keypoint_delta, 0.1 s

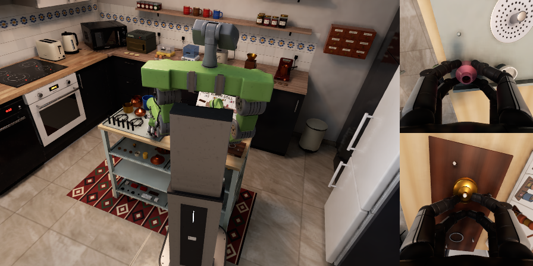R 158 1045 1463, 0 100 0, 17 0 99, 15, tips 15 -16 145, 18 15 145, -18 7 143, -18 -6 143. L -262 1079 1492, 0 100 0, 50 0 86, 16, tips 19 16 146, 18 -17 146, -18 -17 145, -18 17 145. Base. Camera 1109, 3 58 82, 100 -6 0

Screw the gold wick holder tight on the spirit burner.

R498502499499499496501500505t500498499i500501499m500501499r500499499 L500500500493501488507501513t499492497i505513495m505512496r505486495 B500500500
